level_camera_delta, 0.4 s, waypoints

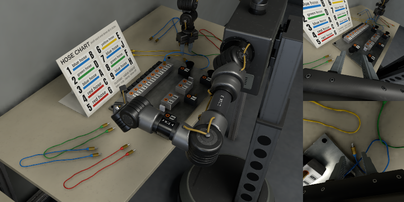R 202 1169 1707, 0 100 0, 86 0 51, 40. L -62 982 1073, 6 50 86, 100 0 -7, 40. Base. Camera 1232, 1 67 74, 100 -1 0

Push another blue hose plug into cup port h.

R500507500500500500500 L500500499 B500500500
